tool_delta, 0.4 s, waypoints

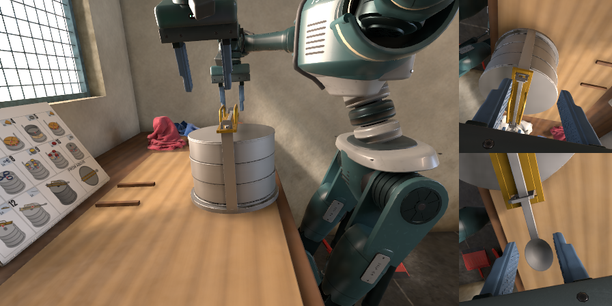R 4 91 805, 0 100 -1, -100 0 6, 42. L -37 7 460, 2 92 40, -100 -1 7, 55. Base. Camera 306, -2 28 96, 100 6 0

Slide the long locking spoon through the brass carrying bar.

R490500500500499501500 L500500500
